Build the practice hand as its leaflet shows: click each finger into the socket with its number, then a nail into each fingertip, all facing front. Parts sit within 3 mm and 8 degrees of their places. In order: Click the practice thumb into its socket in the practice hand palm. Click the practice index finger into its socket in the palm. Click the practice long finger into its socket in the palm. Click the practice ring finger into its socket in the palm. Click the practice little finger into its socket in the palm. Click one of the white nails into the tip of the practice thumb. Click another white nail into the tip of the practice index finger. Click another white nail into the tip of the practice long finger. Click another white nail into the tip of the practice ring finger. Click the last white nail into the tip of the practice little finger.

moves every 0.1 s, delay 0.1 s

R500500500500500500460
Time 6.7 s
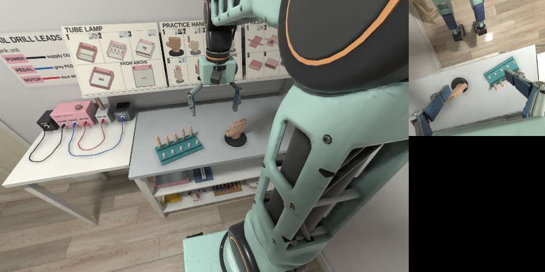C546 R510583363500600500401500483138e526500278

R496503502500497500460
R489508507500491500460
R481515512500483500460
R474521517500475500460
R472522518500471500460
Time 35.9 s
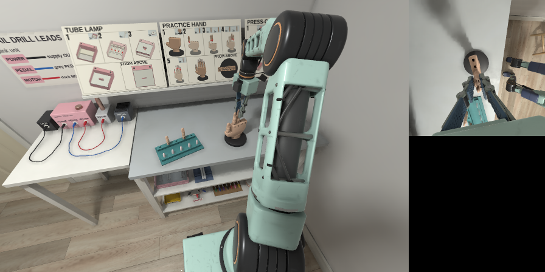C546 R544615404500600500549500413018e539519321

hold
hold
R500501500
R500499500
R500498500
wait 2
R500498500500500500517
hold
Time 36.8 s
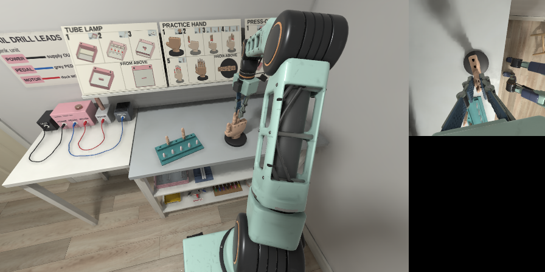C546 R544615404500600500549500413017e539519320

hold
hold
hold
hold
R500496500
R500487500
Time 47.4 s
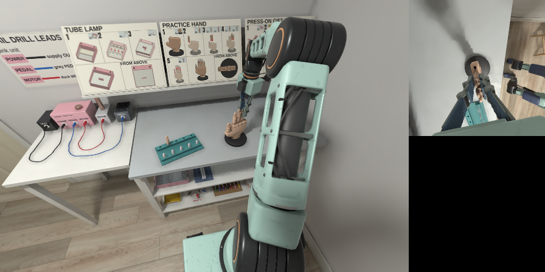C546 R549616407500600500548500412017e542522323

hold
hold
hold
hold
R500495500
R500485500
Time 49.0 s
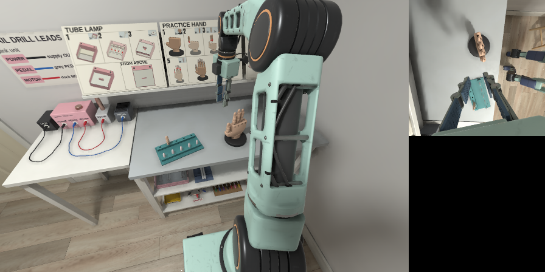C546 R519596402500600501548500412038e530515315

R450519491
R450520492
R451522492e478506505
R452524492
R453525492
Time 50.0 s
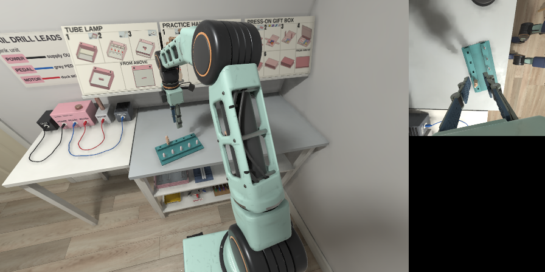C546 R466621393500600500548500412038e508523321

R470530495
R482524497
R492515498
R497506499
hold
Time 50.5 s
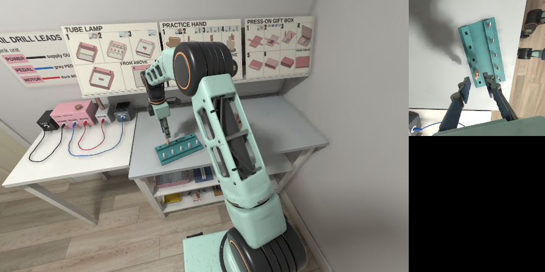C546 R453636390500600500548500412038e500530325

hold
hold
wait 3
R500507500
R500514501
R500521500
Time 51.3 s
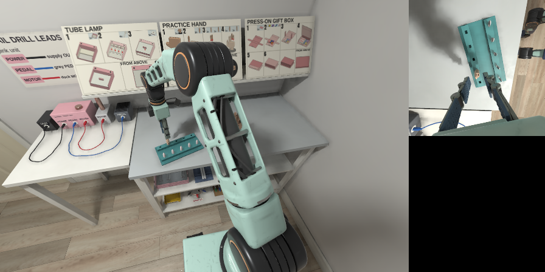C546 R452637390500600500548501412038e500530326

R500523500
R500519500
R501513500
R500506500500500500500
R500502500
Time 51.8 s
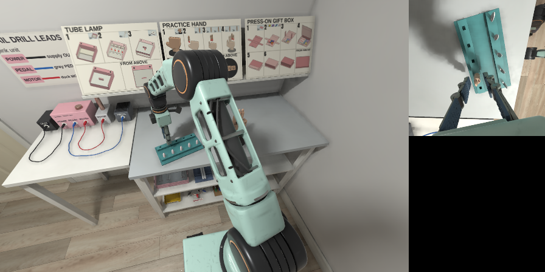C546 R452647390500600500548500412038e498534329

hold
R500500500500500500462
hold
hold
hold
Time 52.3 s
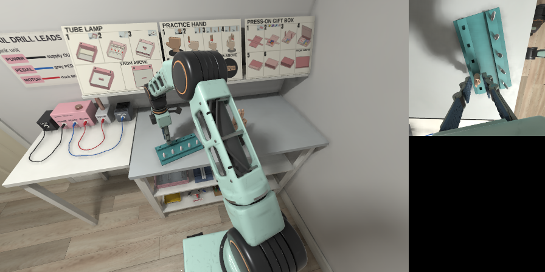C546 R452647391500600500548500412025e498535329

hold
hold
hold
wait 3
R500492500
R501483500
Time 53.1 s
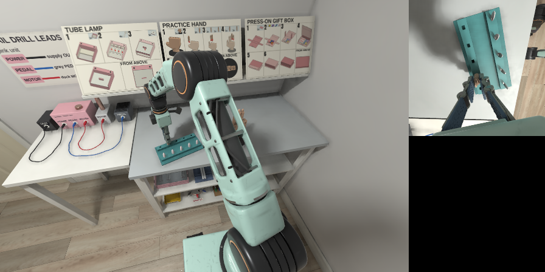C546 R452647391500600500548500412016e498535329

R504469501
R509460502
R518457503
R527459505
R535462507
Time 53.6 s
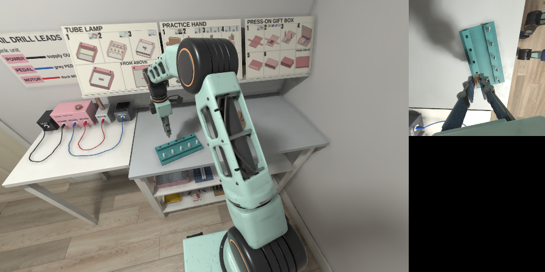C546 R457631391500600501548501412016e503527324

R539465507
R541469507
R543471508
R545473509
R546475509
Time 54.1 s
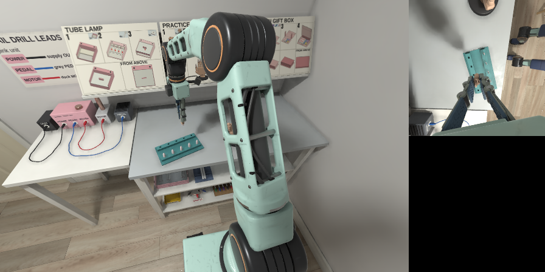C546 R477612395499600500548501412016e515519319

R545477509
R546479509
R548480509
R549481509
R548484509
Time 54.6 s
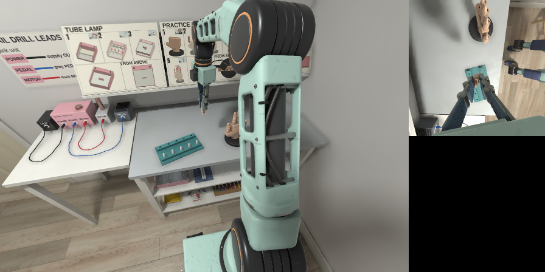C546 R503599400500600500548500412016e525516316

R549485510
R549487509
R550489510
R552491510
R551494510
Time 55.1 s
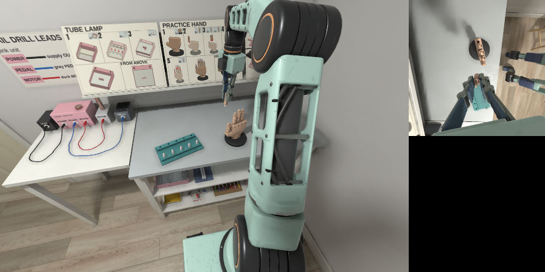C546 R529592405500600500548500412016e534517317

R548501509
R544507508
R531513506
R516514503
R505509501
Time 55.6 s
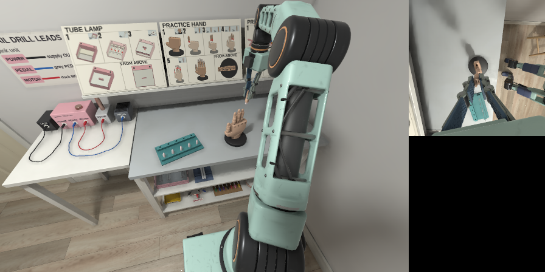C546 R553593409499600500548500412016e543522322

hold
R499500500
hold
R500500500
hold
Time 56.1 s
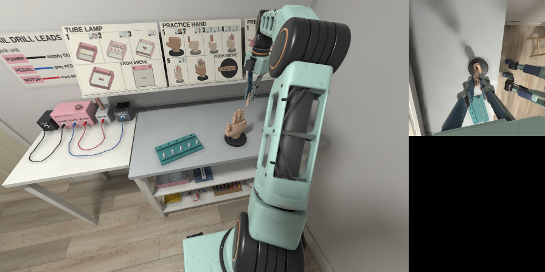C546 R554595409500600500548500412016e543522322

hold
hold
R499509500
R499519500e497500502
R500532500e497502503
R500540500
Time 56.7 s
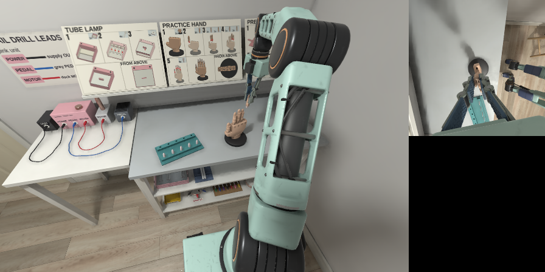C546 R554599409500600500548500412016e543522323

R500539499
R500531499
R500520500
R500512500
R500506500
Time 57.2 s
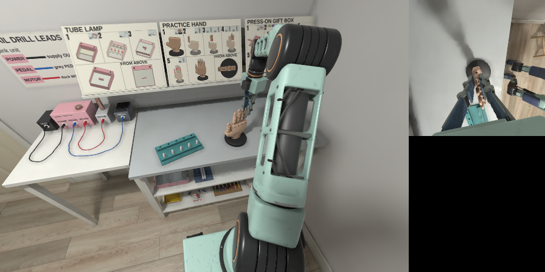C546 R554617409500600500548500412016e543524325

hold
hold
R500500500
R500501500
R500504500
R500506500
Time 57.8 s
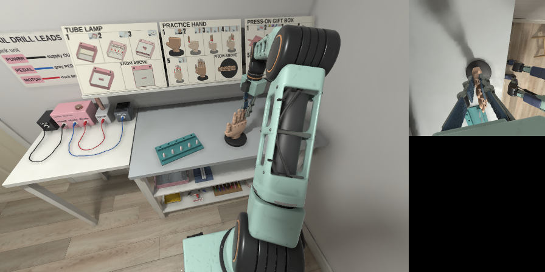C546 R554619409500600500548500412016e543525326

R500507500
R500506500
hold
R500505499
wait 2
R500502499
R500499499
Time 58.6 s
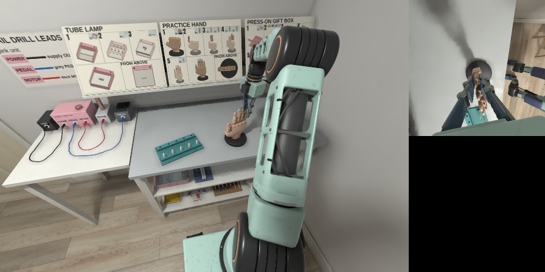C546 R554620410500600500548500412016e543525326

hold
hold
R500499499500499500517
hold
R500499499499500500500
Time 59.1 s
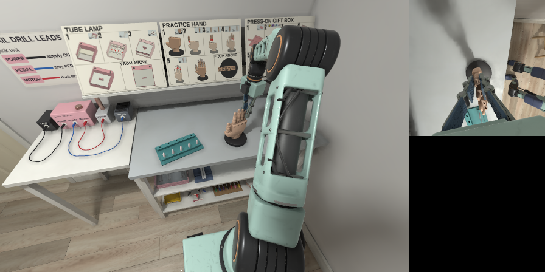C546 R554620409500600500548500412016e543525326

hold
R500498501
R500490500
R499479500
R497465500
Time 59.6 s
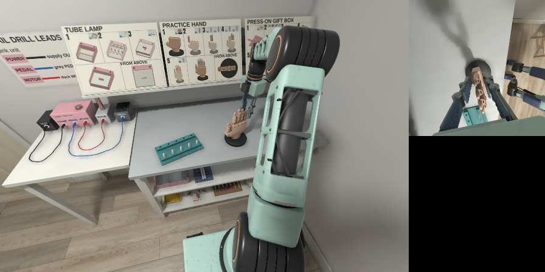C546 R554618409500600499548500412033e543525326

R492456498
R479459494
R465469490500500500484
R454486486
R451502485
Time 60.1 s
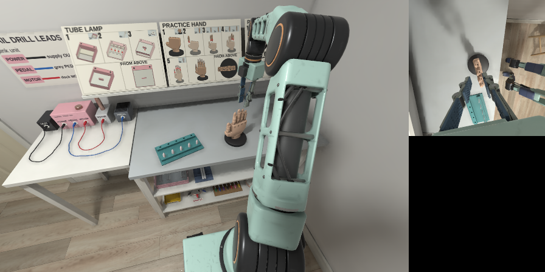C546 R546599407500600500548500412030e539519320

R451516485
R453522486
R456526486
R456530487
R459533488
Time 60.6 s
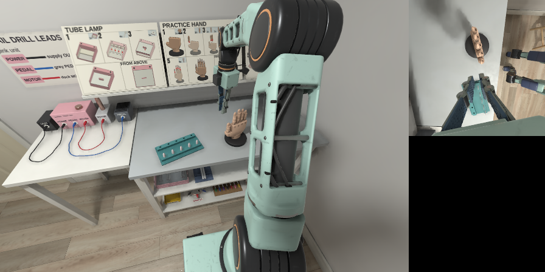C546 R520607399500600500548500412017e530515315

R462535488
R464537489
R466539490
R470541491
R475540492
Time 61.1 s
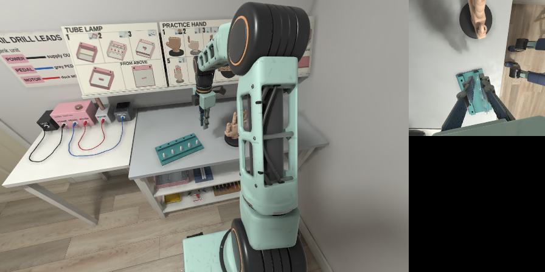C546 R499626393500600500548500412017e523517318

R484532495
R493522497
R499511499
R500503500
hold
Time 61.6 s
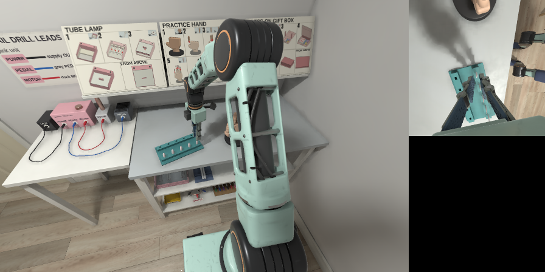C546 R492641390500600500548500412017e519522323

hold
hold
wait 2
R500509500
R500517500
R500519500
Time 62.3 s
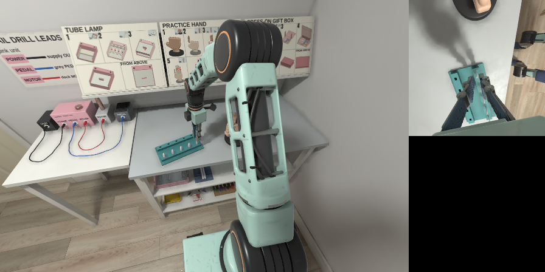C546 R492644390500600500548500412017e519523324

R500514500500501500500
R500509499
hold
R500500500
R500499500500500500483
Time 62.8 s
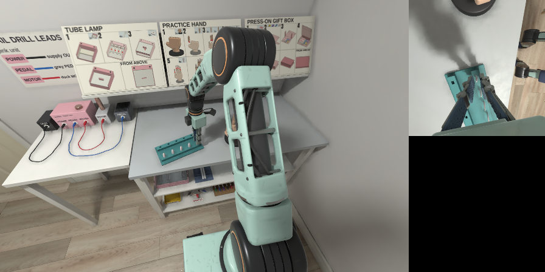C546 R492649390500600500548500412017e518525327

hold
R500500500
hold
hold
hold
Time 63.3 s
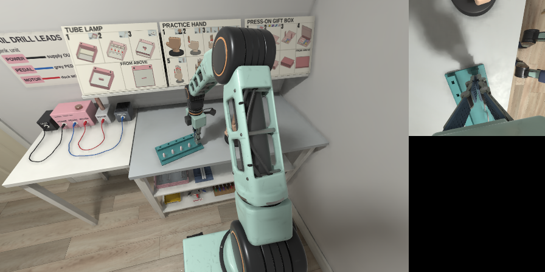C546 R492649390500600500548500412002e518525327

hold
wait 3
R500493500
R501484500
R504472501
R509463502
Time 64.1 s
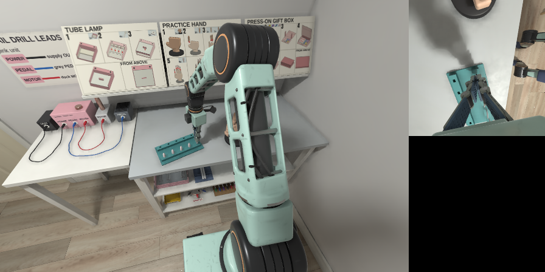C546 R492644390500600500548500412002e518524325

R517458503
R523457503
R529459504
R531461504
R533463505500499500500
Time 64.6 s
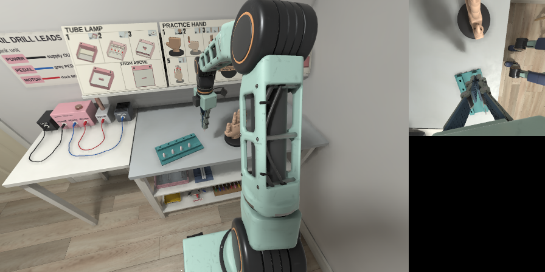C546 R503622392500600500548500412002e525516316

R535463505e509492488
R536465505
R536468505
R538471505
R536475505
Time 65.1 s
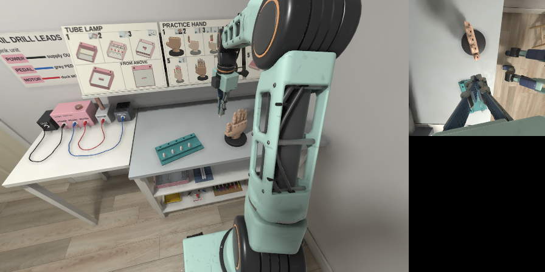C546 R523603394500600500548501413002e531512310

R527487504
R518496503
R509501501
hold
R500500500
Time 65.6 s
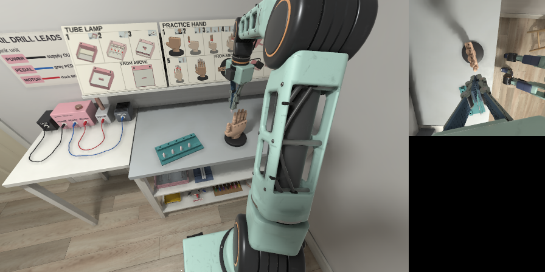C546 R534598396500600500548500412002e534512310

hold
hold
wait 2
R500509500
R499519500
R499531501
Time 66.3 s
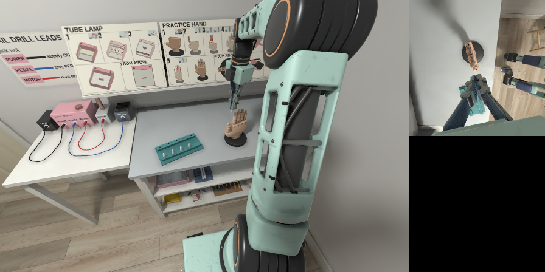C546 R534599396500600500548500413002e534512310

R500539500
R500537500
R500529500
R500520499
R500512500
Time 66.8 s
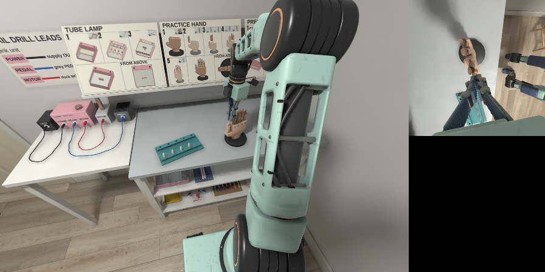C546 R533617396500600500548500412002e535515315

R500505500
hold
hold
hold
R500502501
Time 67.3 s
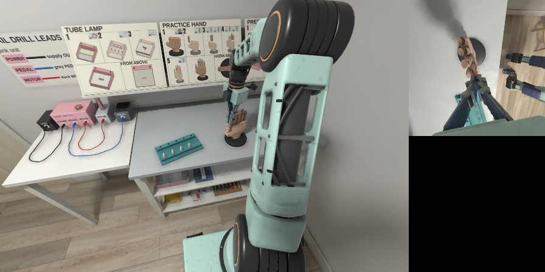C546 R533620396500600500548500412002e535515315

R499505502
R499506501
R500505501
hold
hold
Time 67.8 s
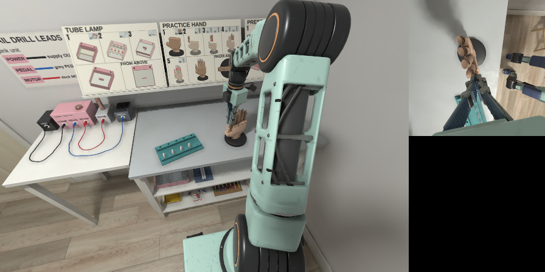C546 R533622396500600500548500412002e535516317

R500502501
R500500501
R500499501
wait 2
R500499501500500500514
R500499501500500500508
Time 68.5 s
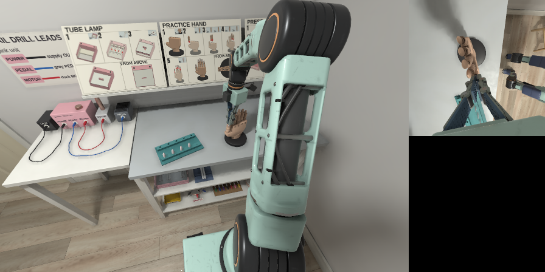C546 R533622396500600500548500412002e535516316

hold
hold
R500495499
R500486499
R494475499
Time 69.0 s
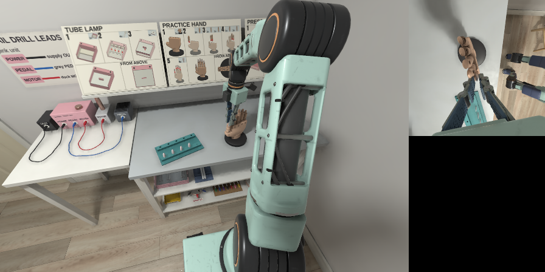C546 R533621396500600500548500412014e535516316

R485466497
R471472493
R459490490
R452508490500500500503
R451519489
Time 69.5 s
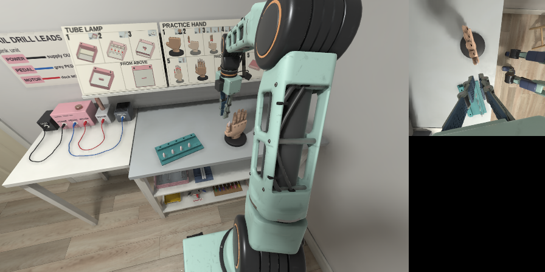C546 R522608394500600500548500412014e531512311

R455526489
R456530489
R458532491
R460534491
R463537491
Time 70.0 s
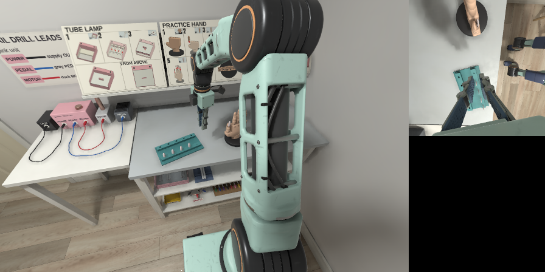C546 R497622388500600500548500412017e523514314

R467537492
R475532494
R484525496
R493515498
R498506499
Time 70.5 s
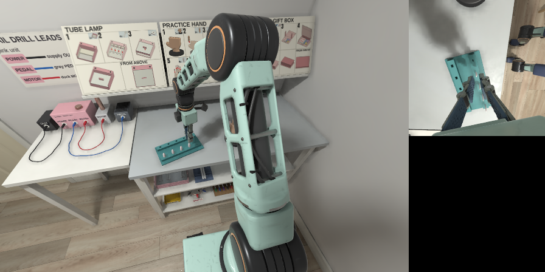C546 R482640385500600500548500412017e515520320

hold
hold
hold
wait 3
R500509501
R500517501
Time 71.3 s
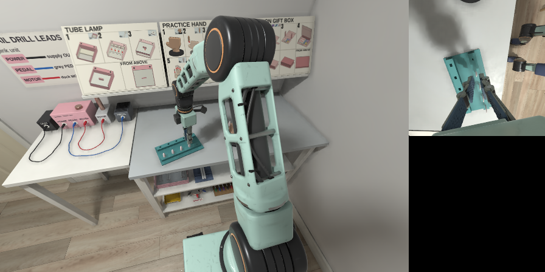C546 R481642384500600500548500412017e514521321

R500518500
R500514500
R500508500
R500503500
hold
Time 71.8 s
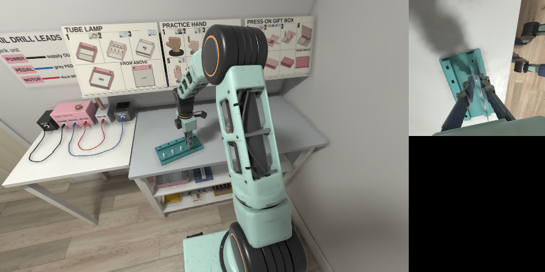C546 R481649385500600500548500412017e513524324

R500500500500500500483
R500500500
hold
hold
hold
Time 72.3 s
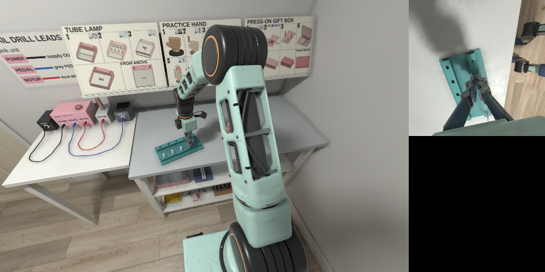C546 R481649385500600500548500412003e513524324

hold
hold
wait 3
R500492500
R501482501
R505468502e503487486
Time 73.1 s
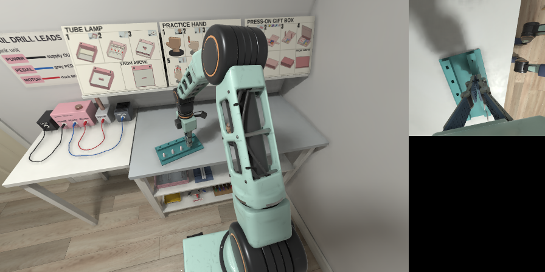C546 R481648384500600500548500412002e514524324

R510460502
R518455505
R527456507
R533459509
R536461509
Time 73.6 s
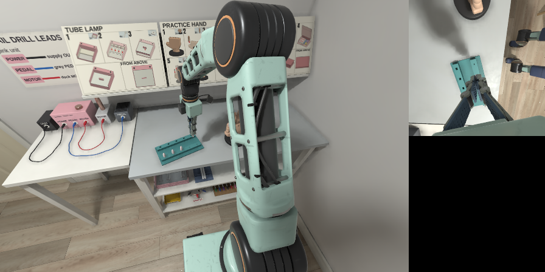C546 R489627387499600501548501412002e519516315

R539464510
R541467511
R542469511
R543471511
R546472512
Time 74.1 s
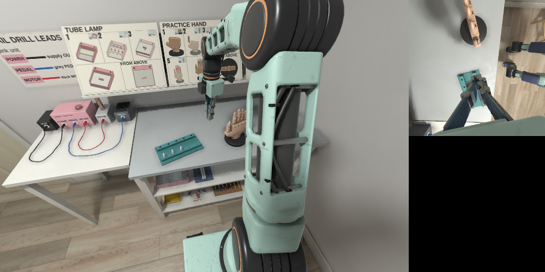C546 R510608392499600500548500412002e527512310

R547475512
R545480512
R542485511
R533495509
R521504505
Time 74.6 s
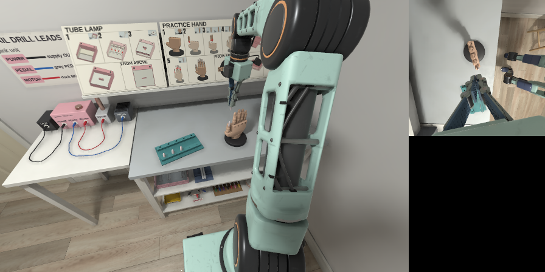C546 R534595398499600500548500412002e535513311

R509505503
hold
hold
hold
hold
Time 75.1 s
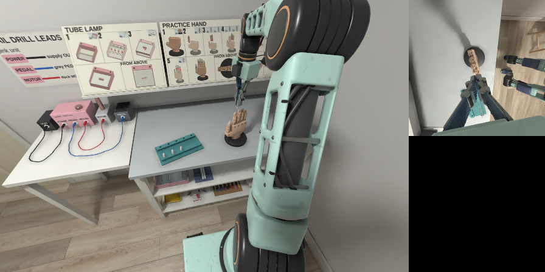C546 R540596400500600500548500412002e537514313

hold
hold
R500508500
R500515500
R500520499
R500520499
